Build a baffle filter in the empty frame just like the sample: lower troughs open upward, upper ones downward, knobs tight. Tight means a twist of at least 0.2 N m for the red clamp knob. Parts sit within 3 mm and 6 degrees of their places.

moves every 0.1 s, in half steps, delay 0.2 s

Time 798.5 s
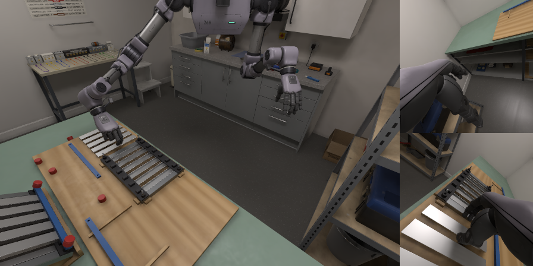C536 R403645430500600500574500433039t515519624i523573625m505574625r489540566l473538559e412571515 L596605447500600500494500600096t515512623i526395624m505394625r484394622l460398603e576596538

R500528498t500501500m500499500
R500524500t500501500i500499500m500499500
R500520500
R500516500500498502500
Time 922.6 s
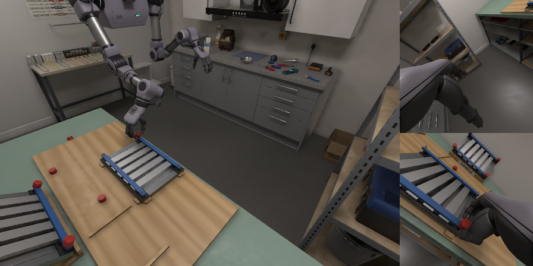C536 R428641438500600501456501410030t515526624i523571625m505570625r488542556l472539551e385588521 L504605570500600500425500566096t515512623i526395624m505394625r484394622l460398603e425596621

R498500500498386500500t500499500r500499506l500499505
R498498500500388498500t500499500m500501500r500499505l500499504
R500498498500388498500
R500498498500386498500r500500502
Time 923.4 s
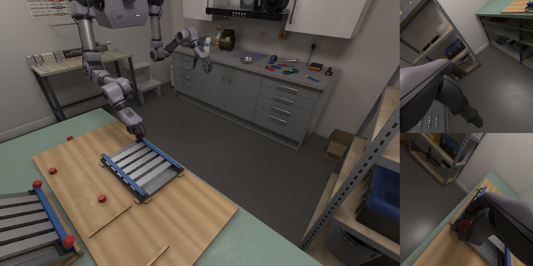C536 R427642438499600499594501466031t515524624i523570625m505570625r489540566l473537559e357590510 L503605570500600500425500566096t515512623i526395624m505394625r484394622l460398603e425596621

R498498496502388500500
R500496496502390500500
R502496498504398500500
R502496500504422500500
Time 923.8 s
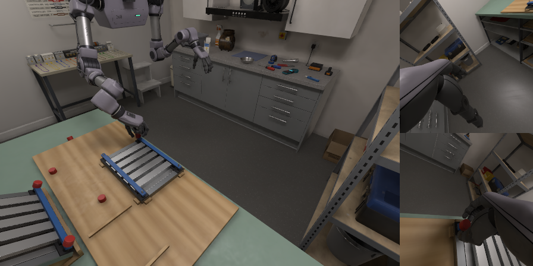C536 R427642437499600498588502547031t515524624i523570625m505570625r489540566l473537559e367579492 L503605570500600500425500566096t515512623i526395624m505394625r484394622l460398603e425596620

R502498500502442500500
R500500500502452502500
R500498500502462502500
hold
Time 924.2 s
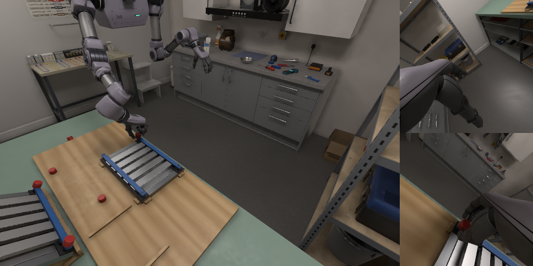C536 R427642437501600499555500583031t515524624i523570625m505570625r489540566l473537559e385564482 L503605570500600500425500566096t515512623i526395624m505394625r484394622l460398603e425596620

R500498502500494502500
R498500502
hold
hold
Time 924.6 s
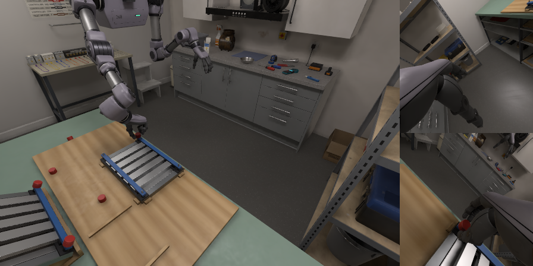C536 R427641438500600500547500588031t515524624i523570625m505570625r489540566l473537559e390558480 L503605570500600500425500566096t515512623i526395624m505394625r484394622l460398603e425596620

hold
R500500500500508500500t500502500i500498500m500499500
R500500500500516500500t500505500i500495500m500495500
R498502502500536500500t500505500i500495500
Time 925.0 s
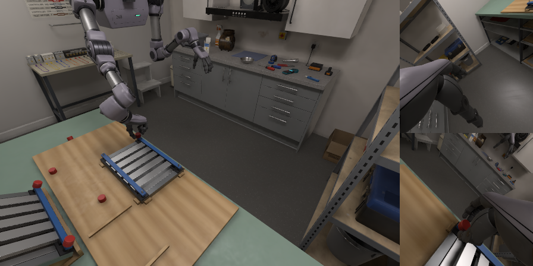C536 R428641437500600499550500587031t515524624i523570625m505570625r489540566l473537559e389560480 L504605570500600500425500566096t515512623i526395624m505394625r484394622l460398603e425596620

R500502500500554500500t500505500i500495500m500495500
R498502502500564498500t500499500i500495500m500495500
R500500502500578498500t500499500i499494500m500495500
R500500502500596498500t501504499i500498499m500499499
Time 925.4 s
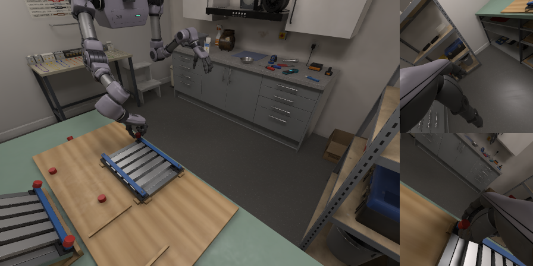C536 R427641437499600499577501564021t515528625i522564626m505564625r489540566l473537559e374574488 L504605570500600500425500566096t515512623i526395624m505394625r484394622l460398603e425596621

R500500500500608498500t501511497i500497498m500497498r500500498l500500498
R500502500500614498500t501516496i500495498m500495497r500500497
R502500502498612496500i499493498m500493497r500500497l500500497
R502500502498612498500i499492498r500500497
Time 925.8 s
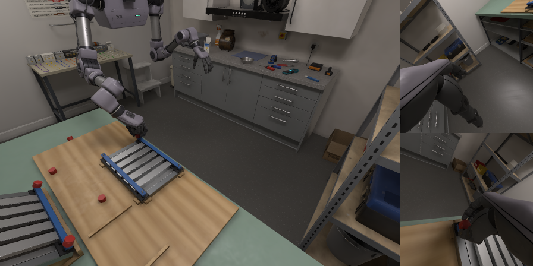C536 R427641438499600501600501493019t515530624i522564625m505564625r489540564l473537558e358587502 L503605570500600500425500566096t515512623i526395624m505394625r484394622l460398603e425596621

R502500500498612498500t502512497r500500497l500500498
R502500500498614500500m500492497r500500497l500500498
R502500500498612500500r500501497l500500498
R502500500498612502500
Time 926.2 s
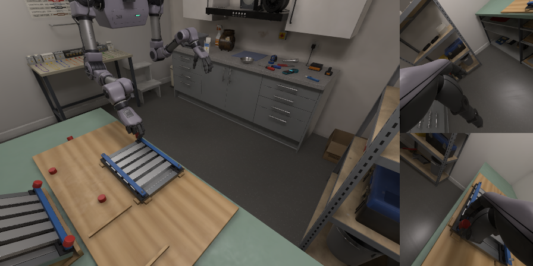C536 R428641438501600501562500421018t514531624i522564625m505565625r489540560l473537555e362593520 L504605570500600500425500566096t515512623i526395624m505394625r484394622l460398603e425596620

R502500500498612502500r500501498l500501498
R502500500498612502500
R502500500500614502500
R502500500500612502500r500501499l500501498
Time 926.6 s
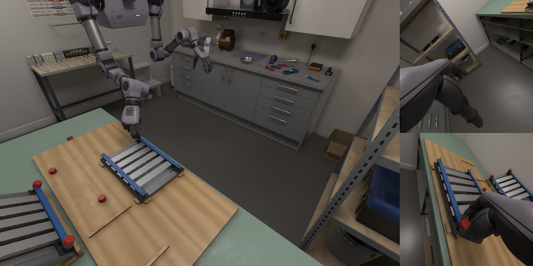C536 R428641438501600500482500402018t515531624i522564625m505564625r488541557l473538553e378591524 L504605570500600500425500566096t515512623i526395624m505394625r484394622l460398603e425596620

R502500500500612502500
R502500500500610502500
R500500500502594502500
R500498502502572502500
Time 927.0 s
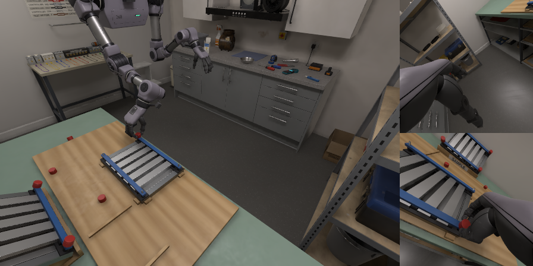C536 R428641437501600499415501447018t515530624i522563625m505564625r488542556l472539551e396579512 L503605570500600500425500566096t515512623i526395624m505394625r484394622l460398603e425596620

R502500502502556502500
R502500500502550500500
R500498502502538500500
R500498504502518500500
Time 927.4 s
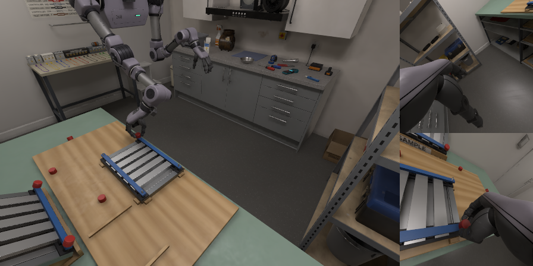C536 R428641437500600499400500491018t515530624i522563625m505564625r488542556l472539551e407563499 L503605570500600500425500566096t515512623i526395624m505394625r484394622l460398603e425596620

hold
hold
hold
R500500500500500500500
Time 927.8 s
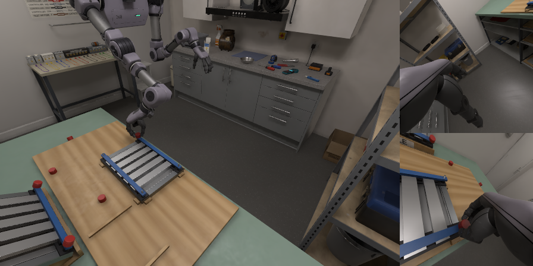C536 R428641437500600499400500500018t515530624i522563625m505563625r488542556l472539551e409559496 L503605570500600500425500566096t515512623i526395624m505394625r484394622l460398603e425596620

hold
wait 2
R502500502500498500500t500508498i500496499m500497499l500501500
R502500502500494500500t500501500i500499500m500499500l500501500
R502500502502488500500t500499500i500501500m500501500l500499500
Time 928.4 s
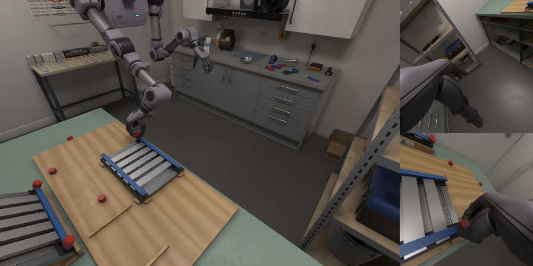C536 R428641437500600499400500499018t515530624i522563625m505563625r488542556l472539551e409559497 L504605570500600500425500566096t515512623i526395624m505394625r484394622l460398603e425596620

R502502502502480500500l500499500
R502502502500456500500t500499500m500501500
R502502502498432500500t500499500i500500499m500501500
R500500502498416500500t500496500i500503500m500504500
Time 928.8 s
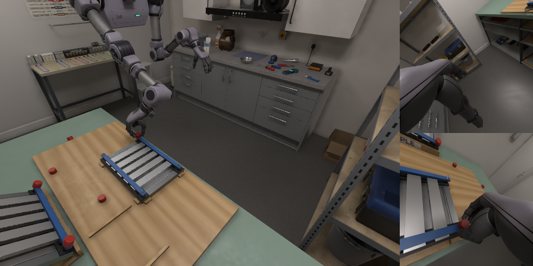C536 R428641437500600500401500486022t515529624i522566626m505565625r488542556l473539551e404568503 L504605570500600500425500566096t515512623i526395624m505394625r484394622l460398603e425596620

R502500500498400500500t500495500i500505500m500506500r500499504l500499503
R500500502498392500500m500504500r500499505l500499505
R498500502498390500500i500502500m500501500r500499505
R498500500498388500500r500499505l500499505
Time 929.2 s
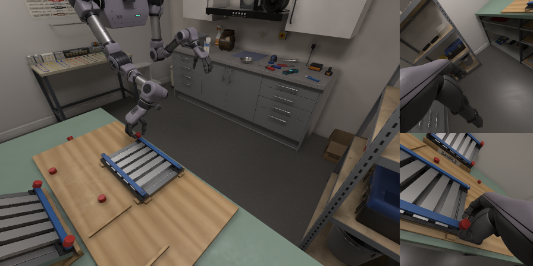C536 R429641437500600500424500435029t515525625i522569626m505569625r488542557l473539552e394582515 L504605570500600500425500566096t515512623i526395624m505394625r484394622l460398603e425596620

R498500500498386500500i500499500r500499504
R498500500498388500500r500499503l500500503
R498498498500388498500
R498498498500388498500r500500501
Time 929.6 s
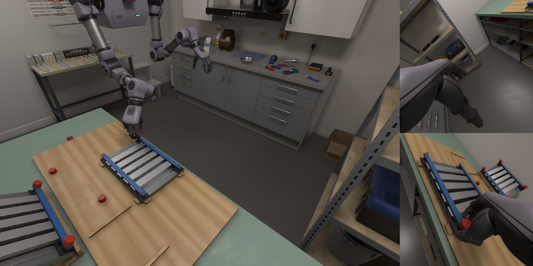C536 R428642438500600500496500400032t515524624i523571626m505570625r489540564l473537558e376591525 L504605570500600500425500566096t515512623i526395624m505394625r484394622l460398603e425596621

R498498498500386498500
R498500498500388498500
R500498496500388498500
R498496496502386498500
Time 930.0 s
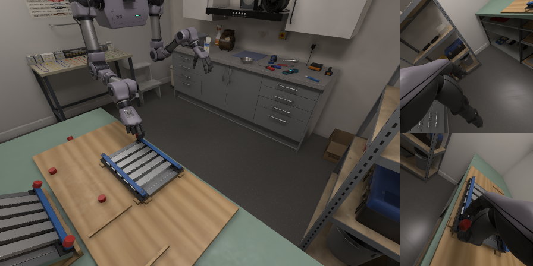C536 R428642438499600500572501431032t515523624i523570626m505570625r489540566l473538559e361593518 L503605570500600500425500566096t515512623i526395624m505394625r484394622l460398603e425596621

R498496496502390498500
R500496496502388498500
R500498496502388500500
R502496496502396500500
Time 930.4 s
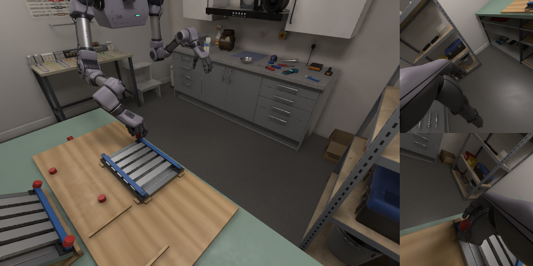C536 R427642438499600499600501507032t515523624i523570626m505570625r489540566l473538559e359585500 L503605570500600500425500566096t515512623i526395624m505394625r484394622l460398603e425596621

R502496498502422500500
R500498500502444502500
R498500500502452502500
R502496500502462502500
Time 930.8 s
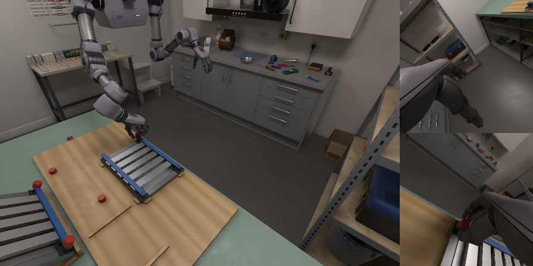C536 R427642437501600499566500575032t515523624i523570626m505570625r489540566l473538559e381569484 L504605570500600500425500566096t515512623i526395624m505394625r484394622l460398603e425596620

R502494500500478502500
hold
hold
R500500500
